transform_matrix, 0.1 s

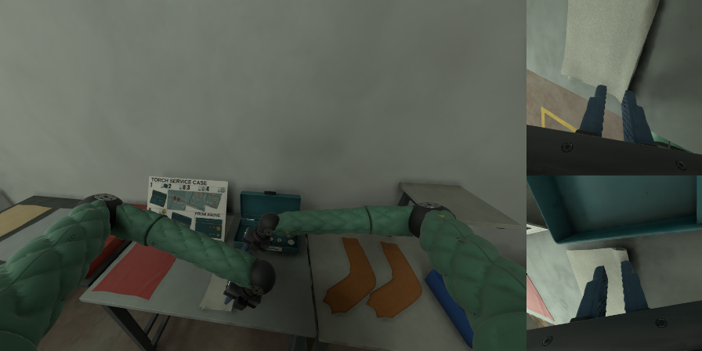R 674 48 38, 10 49 -87, -17 -85 -50, 18. L 472 91 38, 11 49 -86, -18 -85 -50, 20. Camera 156 -5 717, 87 -4 -49, -5 -100 0
right matrix: 0.979 -0.174 0.103 0.674 -0.202 -0.848 0.490 0.048 0.002 -0.500 -0.866 0.038; gripper: 0.018
left matrix: 0.977 -0.184 0.106 0.472 -0.212 -0.845 0.491 0.091 -0.001 -0.502 -0.865 0.038; gripper: 0.020

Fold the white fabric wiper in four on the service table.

right matrix: 0.980 -0.173 0.103 0.673 -0.201 -0.849 0.489 0.043 0.002 -0.500 -0.866 0.043; gripper: 0.021
left matrix: 0.978 -0.183 0.104 0.471 -0.211 -0.846 0.490 0.086 -0.002 -0.501 -0.865 0.044
